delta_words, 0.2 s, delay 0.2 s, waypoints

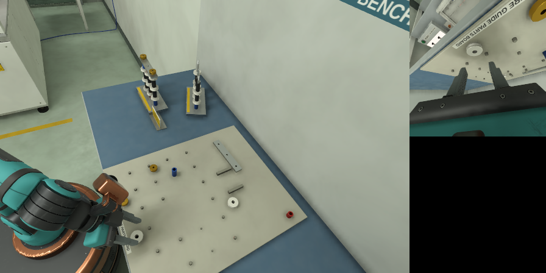R -130 633 193, 63 78 2, -4 0 100, 47. Base. Camera 701, 7 75 65, 100 -10 0

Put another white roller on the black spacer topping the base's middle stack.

R left 2 down 40 near 2 B500500499
